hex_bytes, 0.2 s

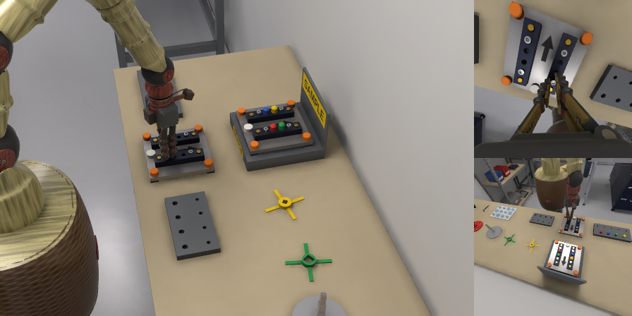R -195 1235 1309, 0 100 0, 57 0 -82, 10. Base. Camera 1298, 0 69 72, 100 0 0

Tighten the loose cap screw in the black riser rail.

800800800800800800FFF800800800
